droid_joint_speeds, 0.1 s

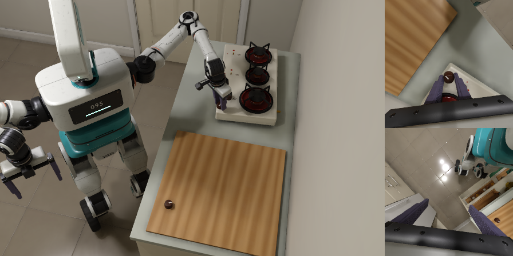R joints -6 130 30 117 -45 89 -141, 330 -292 283, 0 0 -100, 0 100 0, 128. L joints 74 117 -68 130 -89 94 -72, 223 517 125, -1 17 -98, -100 -8 0, 33. Torso joints 355. Base. Camera 1138 -163 1452, -52 30 -80, 50 87 0

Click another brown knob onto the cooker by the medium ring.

[0.01, 0.00, 0.00, 0.01, 0.00, 0.00, 0.00, 0.00, 0.13, 0.45, -0.16, -0.42, 0.08, 0.11, 0.46, 0.83, 0.001, 0.000, 0.000, 0.00]
